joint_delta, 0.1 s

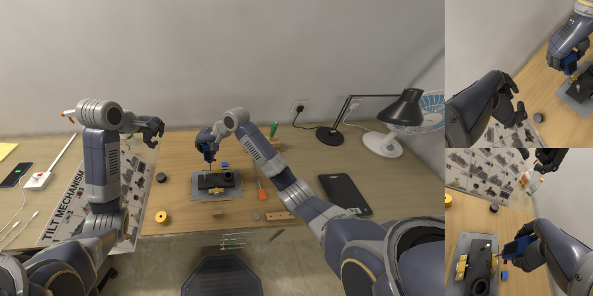R joints 6 46 -39 78 43 -79 -24, 541 27 229, 2 -2 -100, 48 88 0, 36, tips 9 19 124, 22 68 125, 6 72 126, -14 75 122, -28 68 109. L joints 25 42 -24 104 27 -103 -1, 526 200 324, 0 0 -100, -96 28 0, 11, tips 18 -29 107, 17 -65 108, 7 -44 74, -10 -40 66, -22 -39 59. Torso joints 673. Base. Head -4 50. Camera 112 -5 760, 64 -5 -77, -7 -100 0

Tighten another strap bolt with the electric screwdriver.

R499496499506489503516485t521541484i498488496m499486495r501492498l500500500 L501499500502500499500499t500500500i500500500m500500500r500500500l500500500 B500500500
